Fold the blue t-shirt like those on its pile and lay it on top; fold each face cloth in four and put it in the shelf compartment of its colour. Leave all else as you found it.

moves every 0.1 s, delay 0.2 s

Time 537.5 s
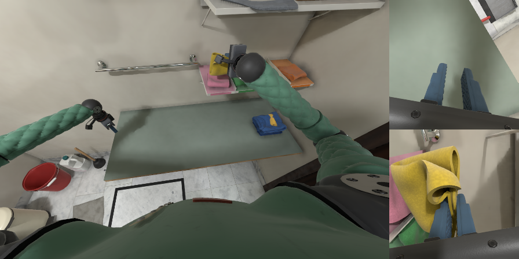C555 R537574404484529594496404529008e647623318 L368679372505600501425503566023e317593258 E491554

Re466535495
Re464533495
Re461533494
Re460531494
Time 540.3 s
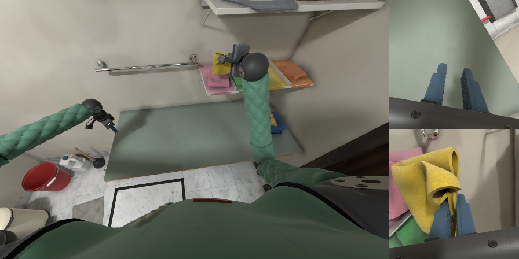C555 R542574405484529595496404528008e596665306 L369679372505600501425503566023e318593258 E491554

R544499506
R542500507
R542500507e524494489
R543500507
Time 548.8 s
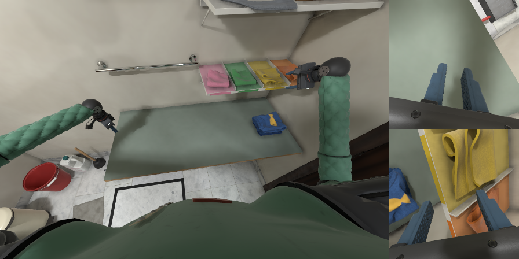C555 R629609410489570570490429570062e648649274 L368679372505600501425503566023e317593258 E491554

R477493503508500502500
R474492506510500502500
R473495509510500501500
R475496512509500501500
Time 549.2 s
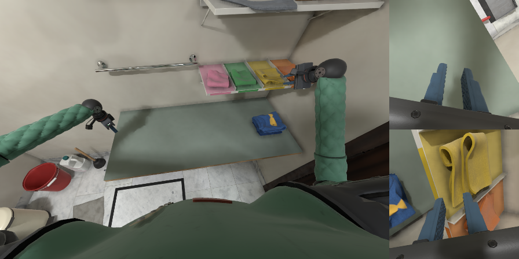C555 R622607411487564576491423563026e642654274 L368679372505600501425503566023e317593258 E491554

R478497515508500501500
R481498516507500501500
R486499515506500501500
R491500511505500501500
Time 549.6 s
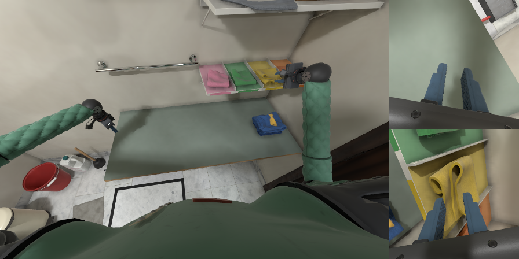C555 R612606416487554583492416554026e635658277 L368679372505600501425503566023e317593258 E491554

R496500505
hold
R501499499
hold
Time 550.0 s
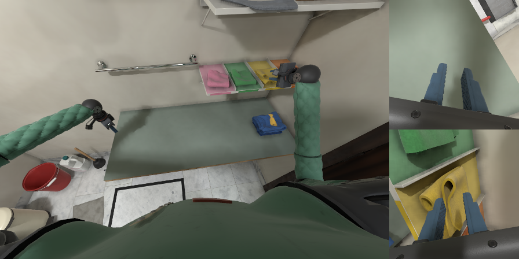C555 R608606420486550586493413549026e632660279 L368679372505600501425503566023e317593258 E491554

hold
hold
R501500501500501504496
R502501503501503508500
R502503505501506511500
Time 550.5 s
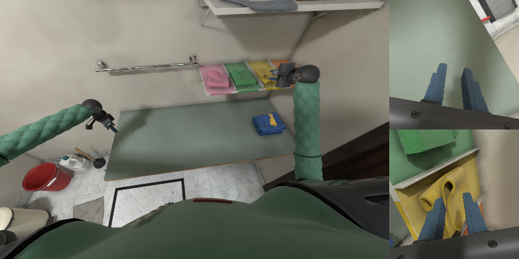C555 R608606421486550586495413549026e631661279 L368679372505600501425503566023e317593258 E491554

R503504507501508513500
R502505510502508514500
R502506511502507515500e471512509
R502507511502506514500
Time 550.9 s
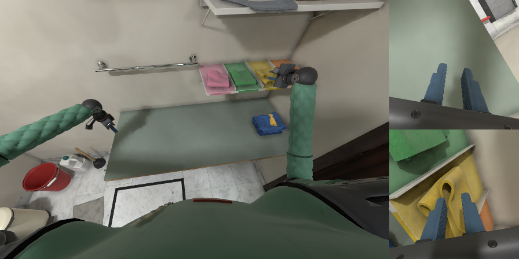C555 R609608424485546588515413547022e621666281 L368679372505600501425503566023e317593258 E491554

R503506510502506512500
R503504508501505509500
R503502506501503506500
R502501503501501503500
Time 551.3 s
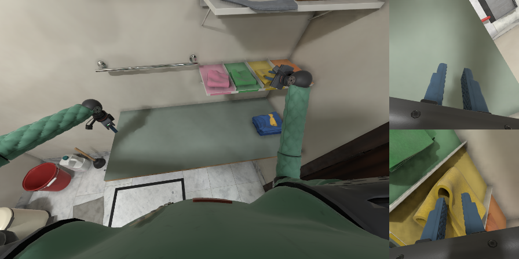C555 R609611429485541590534417544022e611670283 L368679372505600501425503566023e317593258 E491554

hold
hold
hold
hold
R500501502
